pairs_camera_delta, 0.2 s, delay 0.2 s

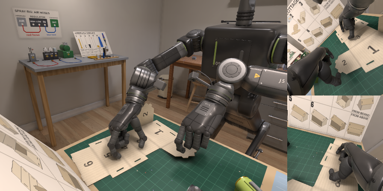R -37 160 477, 21 98 6, -80 21 -57, 40, tips 15 9 115, 15 85 117, 6 44 74, -10 40 66, -21 39 59. L 131 143 467, -3 93 38, 79 -21 58, 37, tips 15 -11 113, 15 -82 114, 6 -43 74, -10 -40 66, -21 -39 60. Base. Camera 339, 3 -92 -38

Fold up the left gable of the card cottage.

R: position x=+0 y=+5 z=+3 rotation rx=+0.1 ry=-0.1 rz=+0.3 grip=-1 thumb thumb_x=-2 thumb_y=+0 thumb_z=+0 index index_x=+0 index_y=-1 index_z=-1 middle middle_x=+0 middle_y=+0 middle_z=-1 ring ring_x=+0 ring_y=+0 ring_z=+0 little little_x=+0 little_y=+0 little_z=+0 | L: position x=-1 y=+15 z=+7 thumb thumb_x=+0 thumb_y=-1 thumb_z=+0 index index_x=+0 index_y=+0 index_z=+0 middle middle_x=+0 middle_y=+0 middle_z=+0 ring ring_x=+0 ring_y=+0 ring_z=+0 little little_x=+0 little_y=+0 little_z=+0 | base forward=+0 left=+0 turn_left=+0.0
